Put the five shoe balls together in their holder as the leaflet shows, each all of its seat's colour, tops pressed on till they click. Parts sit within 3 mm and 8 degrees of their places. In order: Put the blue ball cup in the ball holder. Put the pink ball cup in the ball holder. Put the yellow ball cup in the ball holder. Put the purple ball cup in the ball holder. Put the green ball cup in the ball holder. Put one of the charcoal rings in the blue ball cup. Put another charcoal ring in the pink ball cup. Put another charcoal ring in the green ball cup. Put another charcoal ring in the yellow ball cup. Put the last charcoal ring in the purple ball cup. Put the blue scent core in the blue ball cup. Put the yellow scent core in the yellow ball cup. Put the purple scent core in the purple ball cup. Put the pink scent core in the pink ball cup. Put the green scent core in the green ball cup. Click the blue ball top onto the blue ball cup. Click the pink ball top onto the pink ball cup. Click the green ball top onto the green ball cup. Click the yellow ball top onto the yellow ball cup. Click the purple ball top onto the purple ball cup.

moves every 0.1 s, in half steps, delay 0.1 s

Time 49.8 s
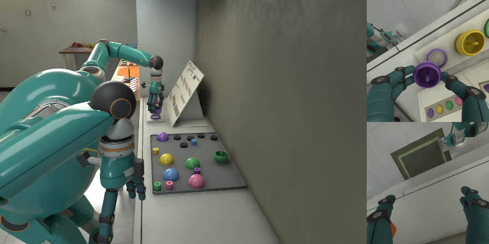C522 R473590355500600500522500597126t500425646i512574647m488574647e413565326 L468613576500600501542499591048t500533646i512468646m488468646e400543603

L492508530
L491514533
L491518528
L496520520
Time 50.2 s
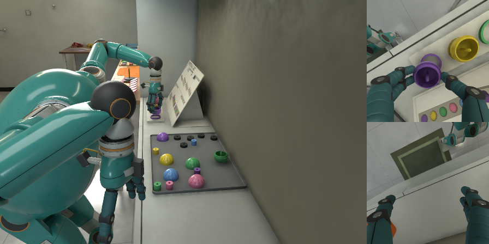C522 R473590355500600500522500597126t500425646i512574647m488574647e413565326 L466616582500600500542500591048t500533646i512468646m488468646e396543603

L498520510
L499518503
L499514498
L499510498
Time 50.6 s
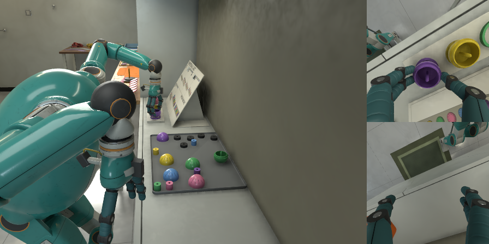C522 R473590355500600500522500597126t500425646i512574647m488574647e413565326 L466620584500600501542499591048t500533646i512468646m488468646e396543603

L500506500
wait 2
L502502499t500491498i500507499m500506499
L502504499t500497500i500502500m500502500
L500504500t500501500i500499500m500499500
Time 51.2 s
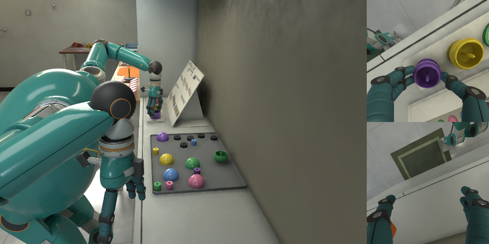C522 R473590355500600500522500597126t500425646i512574647m488574647e413565326 L466621584500600501542499591049t500534646i512467646m488467646e397543603

Lt500502500i500498500m500498500
Lt500503500i500497500m500497500
L500498500t500504500i500496500m500496500
L499484498t500506500i500494500m500494500
L501468497i500496500
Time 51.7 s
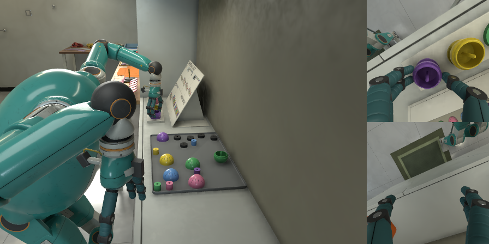C522 R473590355500600500522500597126t500425646i512574647m488574647e413565326 L466621584500600501542499591056t500537646i512464646m488464646e396543603

L503452492i500497500
L506440484
L517444459499498498500
L530458431499496498500
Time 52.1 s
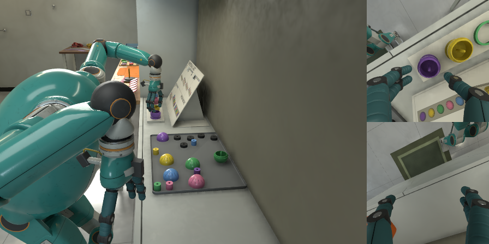C522 R473590355500600500522500597126t500425646i512574647m488574647e413565326 L467609581501600501542499591064t500541646i512460646m488460646e397542603

L541478411
L547494406499496498500
L550500407e600498492
L552500408497496499500e604496483
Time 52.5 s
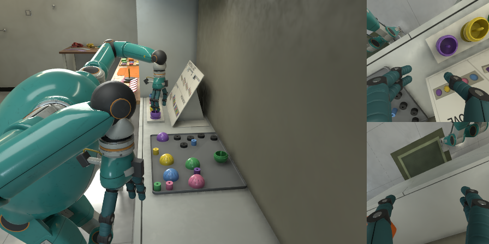C522 R473590355500600500522500597126t500425646i512574647m488574647e413565326 L476605561502600500539499592064t500541646i512460646m488460646e417543603

L555500409499494498500
L555504409
L556502411497496499500
L557500412497496497500
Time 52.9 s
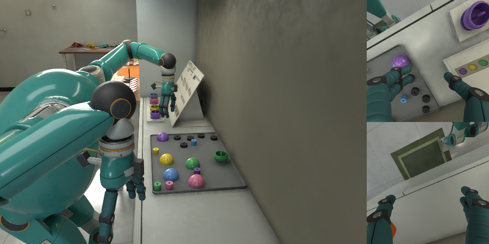C522 R473590355500600500522500597126t500425646i512574647m488574647e413565326 L489606541502600500536499593064t500541646i512460646m488460646e441543595

L561498413498496496500
L564500414499496498500
L565500415499496498500e581500432
L564498418498496496500e572498427
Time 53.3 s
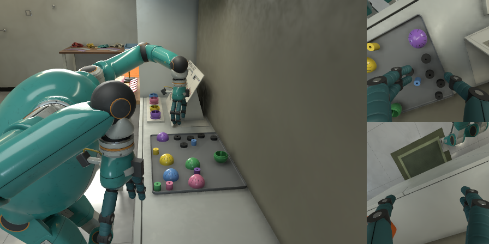C522 R473590355500600500522500597126t500425646i512574647m488574647e413565326 L502606521503600500533499594064t500541646i512460646m488460646e461544581

L564498420498496496500e563498427
L565500422499496498500
L565498417498496496500
L564502414498496496500
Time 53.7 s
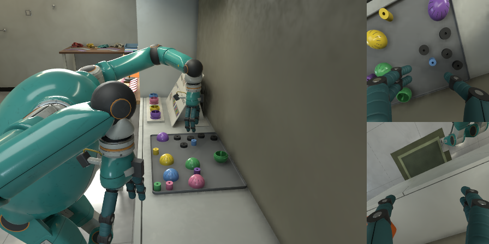C522 R473590355500600500522500597126t500425646i512574647m488574647e413565326 L517605503504600499530500595064t500541646i512460646m488460646e475545564

L565498417498496496500
L569496420498496496500
L567512430
L560532444499498498500
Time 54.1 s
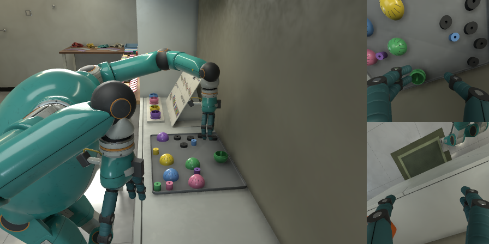C522 R473590355500600500522500597126t500425646i512574647m488574647e413565326 L532605485506600498527500596064t500541646i512460646m488460646e483548542

L541542464499498498500
L518542483
L507526497
hold
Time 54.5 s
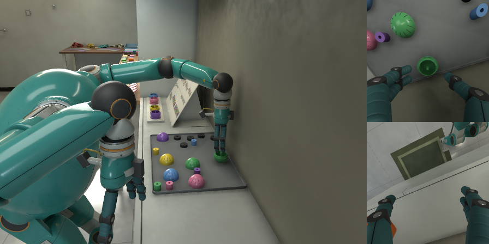C522 R473590355500600500522500597126t500425646i512574647m488574647e413565326 L539614478506600498526500597064t500541646i512460646m488460646e486553534

hold
hold
L500502500
hold
hold
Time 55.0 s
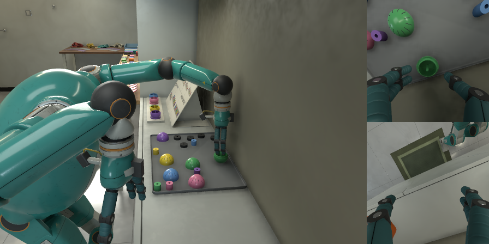C522 R473590355500600500522500597126t500425646i512574647m488574647e413565326 L539614478507600498526500597064t500541646i512460646m488460646e486553535

hold
L497522499
L497542499
L499542498
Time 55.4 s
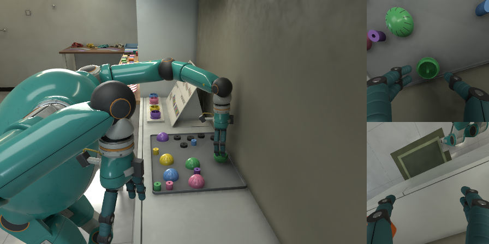C522 R473590355500600500522500597126t500425646i512574647m488574647e413565326 L539619478506600498526500597064t500541646i512460646m488460646e486555535

L500530500
L500516500
hold
L500500500
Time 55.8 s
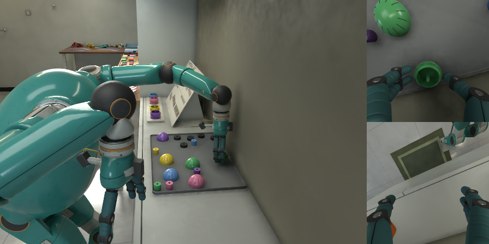C522 R473590355500600500522500597126t500425646i512574647m488574647e413565326 L539623478507600498526500597064t500541646i512460646m488460646e486557535

hold
Lt500496500i500504500m500504500
Lt500495500i500505500m500505500
L500502500t500495500m500505500
L500504500t500495500i500505500m500505500
Lt500495500i500505500m500505500
L500502500t500495500i500505500m500505500
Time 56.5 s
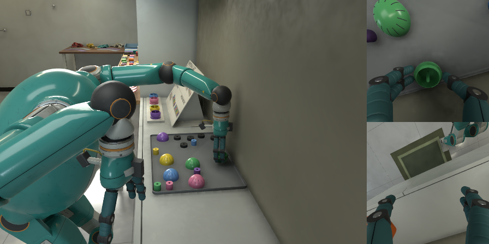C522 R473590355500600500522500597126t500425646i512574647m488574647e413565326 L539623478507600498526500597053t500535646i512466646m488466647e486558535

L500504500t500499500i500505500m500500501
L500502500t500497499i500501500m500502500
L500498500t500492498i500504499m500505499
L500484500t500488497i500507499m500509498
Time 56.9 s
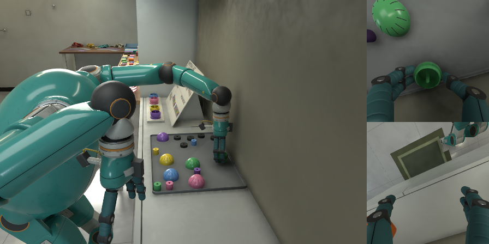C522 R473590355500600500522500597126t500425646i512574647m488574647e413565326 L539623478507600498526500597050t500534646i512468647m488467647e486558535

L500468500i500508499m500509498
L500456500t500489498i500509498m500509498
L500454500t500489498
L500470500m500509498
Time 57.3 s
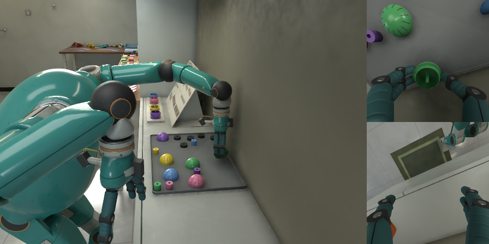C522 R473590355500600500522500597126t500425646i512574647m488574647e413565326 L539616478507600498526500597048t500533645i512468646m488468646e486553535

Li500508499
hold
L500500500
L498496501
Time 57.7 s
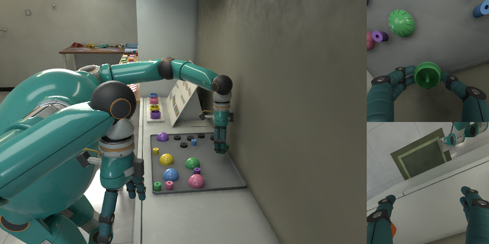C522 R473590355500600500522500597126t500425646i512574647m488574647e413565326 L539614478507600498526500597048t500533645i512468646m488468646e486553535

L490478502
L475462507
L446462522500504500500
L423474538500508500500
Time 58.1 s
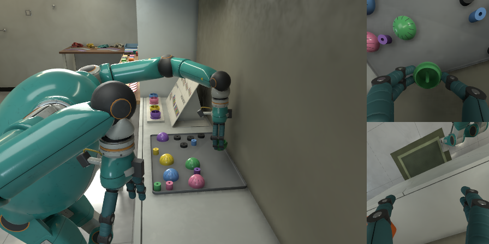C522 R473590355500600500522500597126t500425646i512574647m488574647e413565326 L535608479507600498526500596048t500533645i512468646m488468646e484548541

L413486551500508500500
L413496560501508502500
L416502567502508504500e460482585
L421502573502508504500e451486586
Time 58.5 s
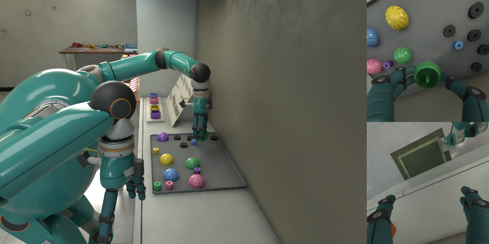C522 R473590355500600500522500597126t500425646i512574647m488574647e413565326 L516606491507600498533500595048t500533645i512468646m488468646e476544561

L429502581499508503500
L436504586499508503500
L445504591501508502500
L454502591501508502500
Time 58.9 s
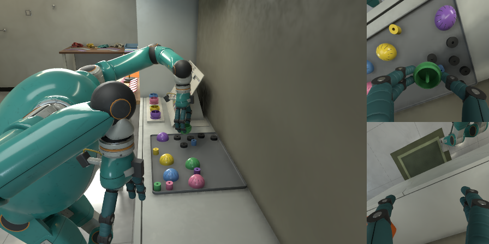C522 R473590355500600500522500597126t500425646i512574647m488574647e413565326 L501606509506600497538500592048t500533645i512468646m488468646e462544580

L458504596501508502500
L461504602501508502500
L465504602501508502500
L471502599501508502500e407494547
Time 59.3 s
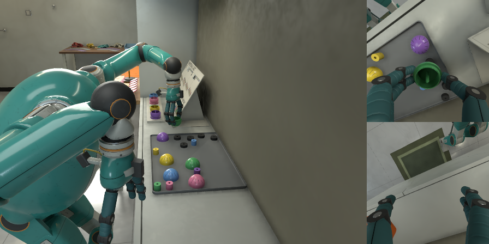C522 R473590355500600500522500597126t500425646i512574647m488574647e413565326 L492607531506600497544500590048t500533645i512468646m488468646e443545595

L472504598501508502500
L472504598501508502500
L475500599501508502500
L475496599501508502500
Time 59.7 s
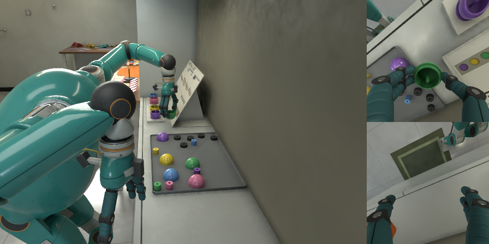C522 R473590355500600500522500597126t500425646i512574647m488574647e413565326 L485607553505600496549501587048t500533645i512468646m488468646e422544602

L473494600503508501500
L473494600503508501500
L476496601501508502500
L478498600500508500500
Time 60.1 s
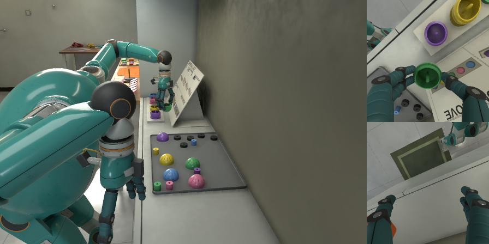C522 R473590355500600500522500597126t500425646i512574647m488574647e413565326 L480606575504600497555501584048t500533645i512468646m488468646e406543603

L473498600500506500500
L470496602503508501500e454502497
L467498601503508501500
L465502597500508500500
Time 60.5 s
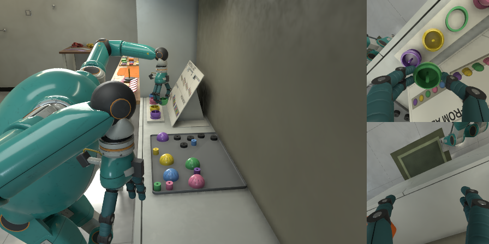C522 R473590355500600500522500597126t500425646i512574647m488574647e413565326 L473606598503600497560501580048t500533645i512468646m488468646e396543603

L465514591501508502500
L466526579503506501500
L477536555502504499500
L487534530
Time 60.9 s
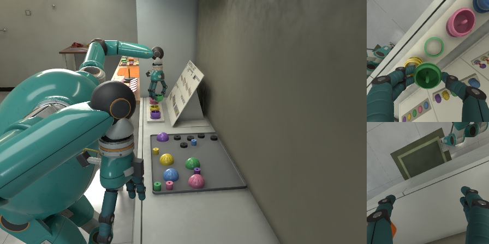C522 R473590355500600500522500597126t500425646i512574647m488574647e413565326 L466610617503600496563501577048t500533645i512468646m488468646e392542602

L497522512
hold
hold
hold
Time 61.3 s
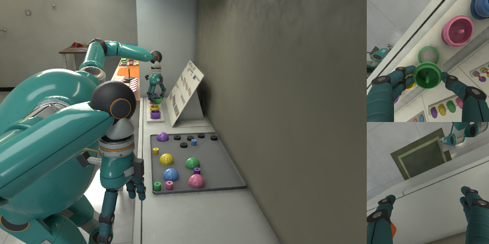C522 R473590355500600500522500597126t500425646i512574647m488574647e413565326 L465614619503600497564501577048t500533645i512468646m488468646e392542602

hold
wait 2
L490502507
L482506515
L480514518
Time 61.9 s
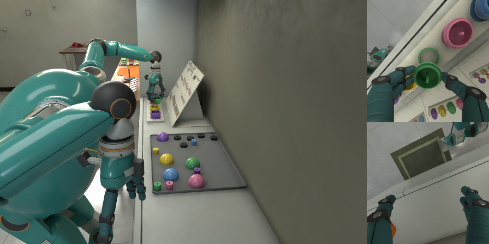C522 R473590355500600500522500597126t500425646i512574647m488574647e413565326 L463614621503600497564501577048t500533645i512468646m488468646e391542602

L483520516
L490520511
L494520507
L499518503
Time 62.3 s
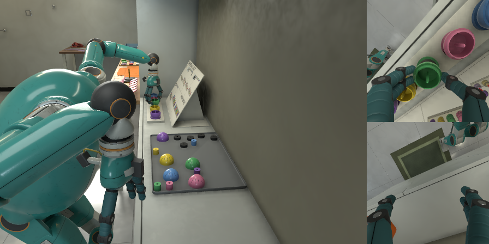C522 R473590355500600500522500597126t500425646i512574647m488574647e413565326 L460619623503600497564501577048t500533645i512468646m488468646e390542601

L501514502
L502510499
L502506499
hold
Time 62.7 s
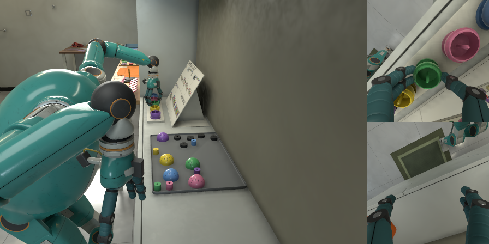C522 R473590355500600500522500597126t500425646i512574647m488574647e413565326 L461621623503600497564501577048t500533645i512468646m488468646e391542602

L500502500
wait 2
Lt500492499i500507499m500507499
L500504500t500497500i500502500m500502500
L501504502t500501500i500499500m500499500
Lt500502500i500498500m500498500
Lt500503500i500497500m500497500
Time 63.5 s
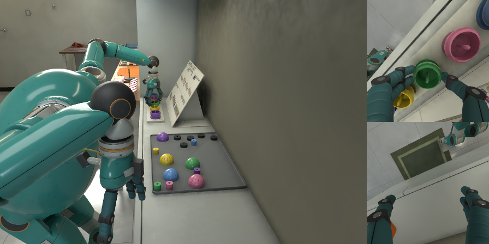C522 R473590355500600500522500597126t500425646i512574647m488574647e413565326 L461621624503600497564501577051t500534645i512467647m488466646e391542602

L501498502t500504500i500496500m500496500
L501484502t500506500i500494500m500494500e496506502
L500470500
L502452495m500497500
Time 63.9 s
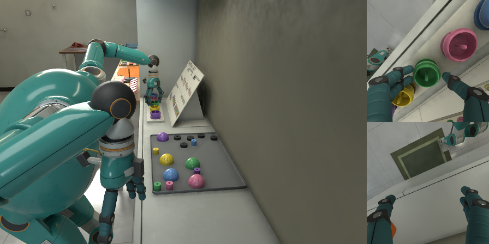C522 R473590355500600500522500597126t500425646i512574647m488574647e413565326 L461618624503600497564501577061t500539645i512462647m488461646e390543602

L506440484
L517444450501498502500
L525458420501496502500
L529478405501496502500
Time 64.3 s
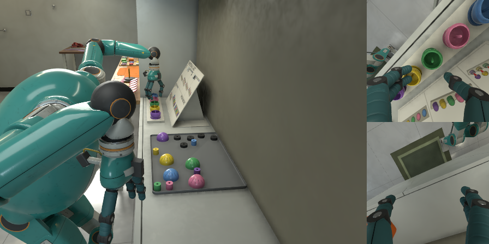C522 R473590355500600500522500597126t500425646i512574647m488574647e413565326 L464607614503600498563500578063t500541645i512461647m488460646e390542601

L532492402500496500500
L529498399500494500500
L526498398499494503500
L529500399499494503500
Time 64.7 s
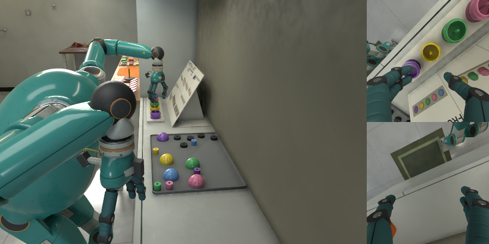C522 R473590355500600500522500597126t500425646i512574647m488574647e413565326 L470605591502600499560500580063t500541645i512461647m488460646e396541602

L530502398
L530502398500496500500
L532502397500494500500
L536502396500494500500e587508498
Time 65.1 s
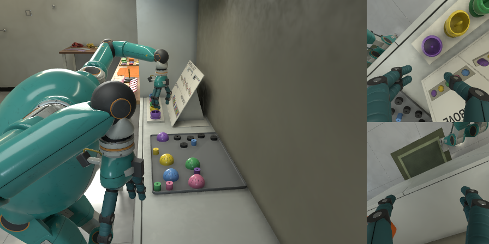C522 R473590355500600500522500597126t500425646i512574647m488574647e413565326 L477606568501600499556500583063t500541645i512461647m488460646e411544603

L540500396498494501500e598504488
L543500397498494501500e603502479
L541502398501494502500e604502472
L545502402e605502461
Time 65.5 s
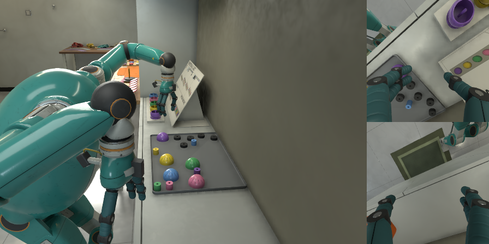C522 R473590355500600500522500597126t500425646i512574647m488574647e413565326 L486606545500600500553500585063t500541645i512461647m488460646e434544599

L552506406500496500500e603502451
L544522418500494500500e588514453
L532538435e568520460
L518546463e540522477
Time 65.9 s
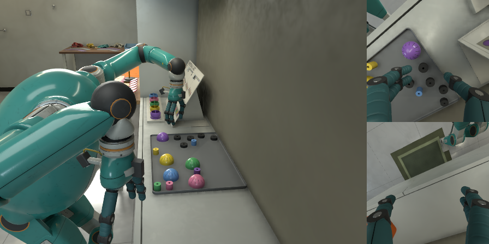C522 R473590355500600500522500597126t500425646i512574647m488574647e413565326 L496611527500600501550500587063t500541645i512461647m488460646e454547588

L509542485e518518492
L503524497
L500508500
hold
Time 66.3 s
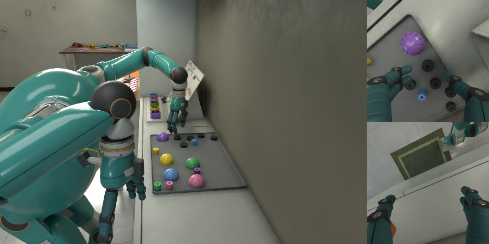C522 R473590355500600500522500597126t500425646i512574647m488574647e413565326 L497616525500600500550500587063t500541645i512460647m488460646e456549587

hold
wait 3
L496514502t500492500i500508500m500508500
L493528503t500488500i500512500m500512500
L497538503t500496500i500503500m500503500
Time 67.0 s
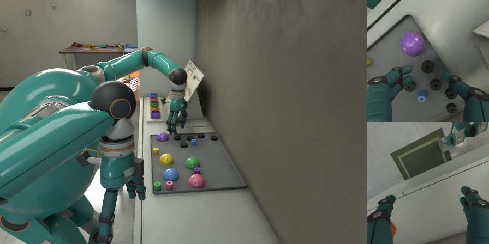C522 R473590355500600500522500597126t500425646i512574647m488574647e413565326 L496619526500600500550500587052t500535645i512466647m488466647e456551588

L501538502t500496500i500503500m500503500
L500532500t500497500i500503500m500503500
L500522500t500497500i500503500m500503500
L500512500t500493499i500506499m500506499
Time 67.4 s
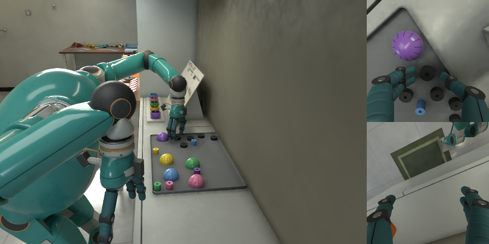C522 R473590355500600500522500597126t500425646i512574647m488574647e413565326 L496626526500600500550500587044t500530645i512470647m488469647e457554588

Lt500499500i500501500m500501500
L500500500t500495499i500504499m500504499
Lt500501500i500501500m500501500
Lt500497500i500503500m500503500
L500500500t500496501i500504501m500504501
L498502501
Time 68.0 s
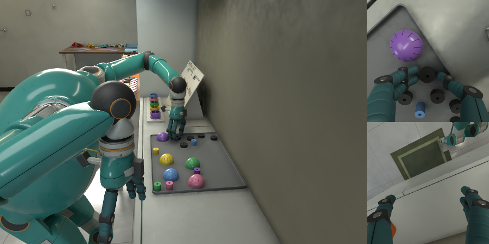C522 R473590355500600500522500597126t500425646i512574647m488574647e413565326 L496627526500600500550500587034t500525645i512474646m488474646e457554588

L500504500t500496500i500504500m500504500
L501506502t500495500i500505500m500505500
Lt500495500i500505500m500505500
L499506503t500495500i500505500m500505500
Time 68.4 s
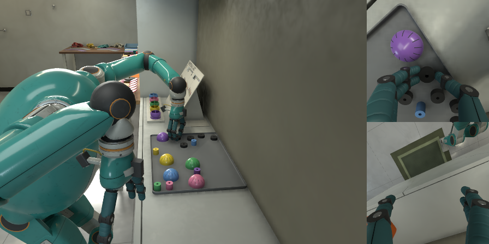C522 R473590355500600500522500597126t500425646i512574647m488574647e413565326 L496627526501600500550500587026t500521646i512478647m488478647e457554588

Lt500500499i500502500m500501500
L498506501t500496498i500502499m500503499
Lt500492497i500505498m500505498
L501504502t500489497i500507498m500507498
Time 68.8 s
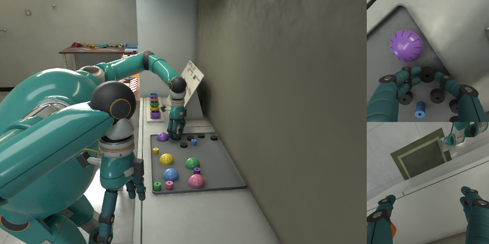C522 R473590355500600500522500597126t500425646i512574647m488574647e413565326 L496627526501600500550500587024t500520645i512479646m488480646e457554588

L501488502
L501470502
L500454500
L498452501
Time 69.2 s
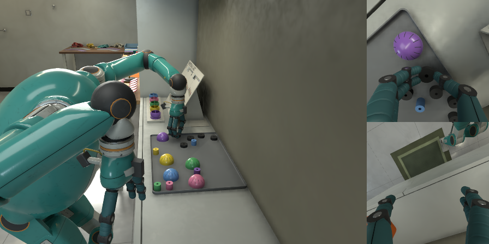C522 R473590355500600500522500597126t500425646i512574647m488574647e413565326 L496621526500600500550500587022t500519645i512479646m488479646e456552588

L498470501
L500492500
hold
hold
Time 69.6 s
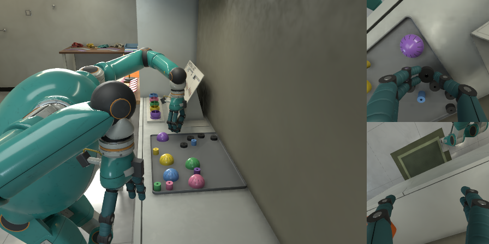C522 R473590355500600500522500597126t500425646i512574647m488574647e413565326 L496617526500600500550500587022t500519645i512479646m488479646e455550588

L500476504500498500500e493484503
Re496496500 L497452517500496500500e481472507
L491446542500488500500
L481458568499478503500
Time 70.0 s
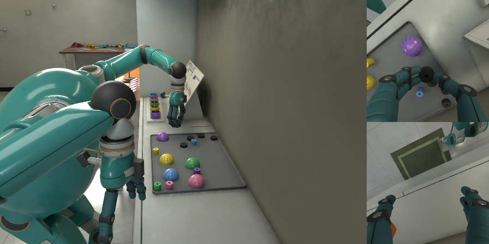C522 R473590355500600500522500597126t500425646i512574647m488574647e413564326 L495609531500600500546500589022t500519645i512479646m488479646e450546591

L476472586500474500500
L472492597500472500500
L471498601500470500500
L471498601500470500500
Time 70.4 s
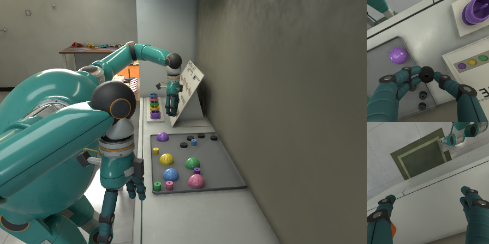C522 R473590355500600500522500597126t500425646i512574647m488574647e413564326 L489606551501600499526500597022t500519645i512479646m488479646e432545600

L469496600501470502500
L469498600501470502500
L471500599500470500500
L471502599500470500500
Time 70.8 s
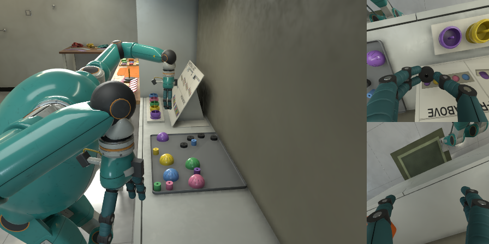C522 R473590355500600500522500597126t500425646i512574647m488574647e413564326 L482605574500600499503501600022t500519645i512479646m488479646e413544603

L471502599500470500500
L471500601502470499500
L472500603502470499500
L475502604501472502500
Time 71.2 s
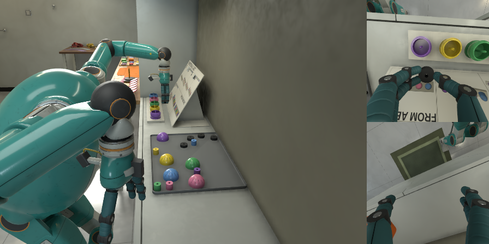C522 R473590355500600500522500597126t500425646i512574647m488574647e413564326 L476605596501600499480501598022t500519645i512479646m488479646e401543603

L475502604501472502500
L475500604500470500500e482504499
L474500602502470499500e487506501
L472500603502470499500
